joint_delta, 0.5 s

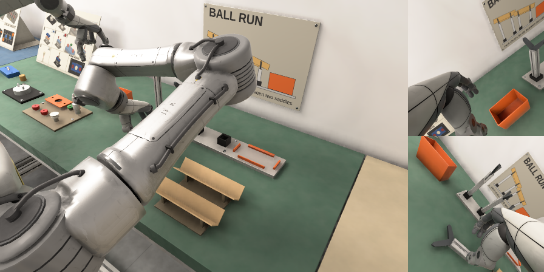R joints 104 26 -81 109 -114 92 -88, 492 68 879, 4 -21 -98, 99 16 1, 41, tips 14 22 134, 26 80 135, 7 80 135, -11 43 72. L joints 63 90 -41 95 -94 74 -156, 610 427 1013, 0 0 -100, -100 -2 0, 69, tips 12 -8 134, 25 -94 135, 7 -94 135, -11 -44 71. Torso joints 561. Base. Camera 41 -498 1387, 65 49 -58, 61 -79 1

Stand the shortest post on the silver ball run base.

R496433456461484524503504t499498500i500502500m500502500r500500500 L500500500500500500501499t500500500i500500500m500500500r500500500 B500500500
